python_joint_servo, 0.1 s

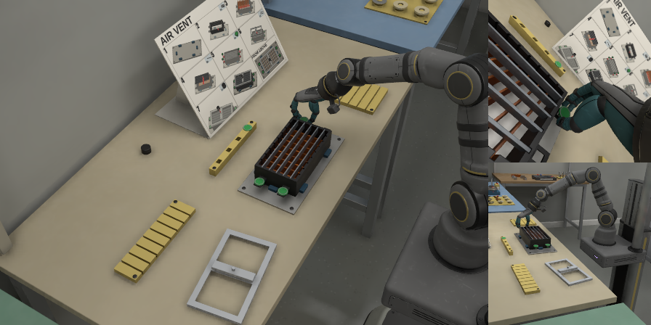R joints 43 21 23 103 20 23 -40, 538 -146 908, 4 0 -100, 100 0 4, 19, tips 12 22 105, 20 54 106, 6 55 106. Torso joints 474. Base. Camera 76 924 1922, 36 -60 -71, -86 -50 -2
arm.servo_j([0.755, 0.362, 0.398, 1.799, 0.342, 0.400, -0.702])
arm.gripper.move(0.019)
arm.move_thumb(0.012, 0.022, 0.105)
arm.move_index(0.020, 0.054, 0.106)
arm.move_middle(0.006, 0.055, 0.106)
torso.move(0.474)
base.move(0.000, 0.000, 0.000)

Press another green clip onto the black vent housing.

arm.servo_j([0.755, 0.362, 0.398, 1.800, 0.342, 0.399, -0.703])
arm.gripper.move(0.005)
arm.move_thumb(0.013, 0.025, 0.104)
arm.move_index(0.020, 0.052, 0.105)
arm.move_middle(0.006, 0.052, 0.105)
